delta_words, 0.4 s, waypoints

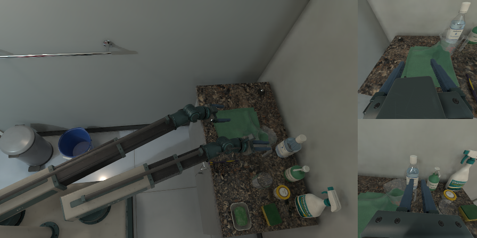R 497 992 360, 95 29 11, 12 0 -99, 19. L 322 1040 554, 82 50 28, 32 0 -95, 72. Camera 2075, 7 90 44, 100 -7 0

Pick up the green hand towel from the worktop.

R down 95 L down 95 tipaway 0
